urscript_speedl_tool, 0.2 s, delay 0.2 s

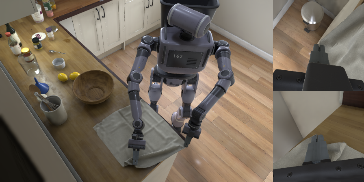R 20 1146 416, -9 37 -92, -100 -3 8, 2. L 319 1154 530, -22 86 -46, -91 -1 40, 2. Camera 1193, 2 78 62, 100 -2 0

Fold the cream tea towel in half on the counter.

speedl(in_tool([-0.008, -0.005, 0.004, -0.01, 0.01, -0.01]), a=5) # right
rq_move(255) # right
speedl(in_tool([-0.003, -0.010, 0.009, 0.02, 0.00, -0.01]), a=5) # left
rq_move(255) # left
